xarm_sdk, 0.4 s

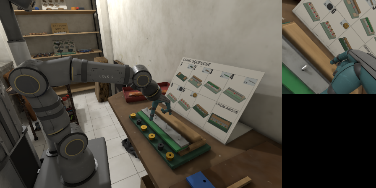R 424 -11 940, -6 -1 -100, 98 19 -6, 59, tips 12 -9 103, 13 88 104, 4 37 68. Base. Camera 204 -505 1280, 24 88 -40, 96 -29 -5
arm.set_servo_cartesian([424.3, -11.0, 940.4, -176.7, -0.1, 100.9])
arm.set_gripper_position(624)
arm.move_thumb(12.3, -9.2, 103.4)
arm.move_index(13.0, 88.2, 103.9)
arm.move_middle(4.5, 37.0, 67.6)
base.move(0.0, 0.0, 0.0)

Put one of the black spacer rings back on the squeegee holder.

arm.set_servo_cartesian([421.9, -9.3, 939.8, -176.7, -0.1, 102.9])
arm.set_gripper_position(525)
arm.move_thumb(13.3, -0.4, 104.9)
arm.move_index(13.0, 78.8, 105.6)
arm.move_middle(5.5, 36.2, 62.9)
